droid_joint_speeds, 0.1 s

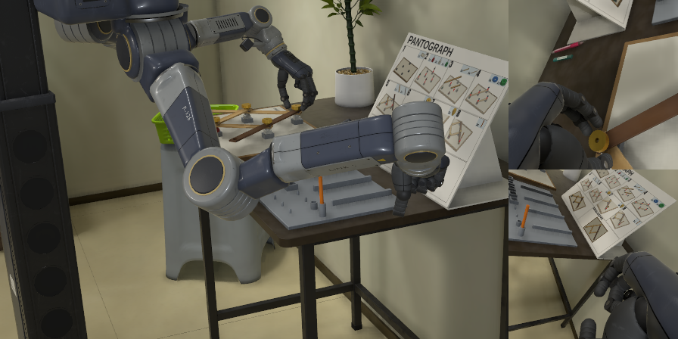R joints 87 59 -44 58 93 -109 -73, 359 -522 134, 6 30 -95, 70 67 26, 16, tips 18 25 107, 17 69 107, 6 43 74, -10 40 66, -22 39 60. L joints 39 70 -55 34 85 -77 -72, 637 336 65, 0 0 -100, -55 83 0, 30, tips 16 -24 124, 23 -70 125, 5 -68 125, -10 -43 57, -22 -41 51. Torso joints 501. Base. Camera -366 -1539 629, 40 86 -33, 90 -44 -6

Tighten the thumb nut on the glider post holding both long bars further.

[0.00, 0.00, 0.00, 0.00, 0.00, 0.00, 0.00, 0.83, 0.000, 0.000, 0.000, 0.000, 0.000, 0.000, 0.000, 0.000, 0.000, 0.000, 0.000, 0.000, 0.000, 0.000, 0.000, 0.00, 0.00, 0.00, 0.00, 0.00, 0.00, 0.00, 0.62, 0.000, 0.000, 0.000, 0.000, 0.000, 0.000, 0.000, 0.000, 0.000, 0.001, 0.011, 0.001, 0.000, 0.000, 0.000, 0.000, 0.000, 0.000, 0.00]
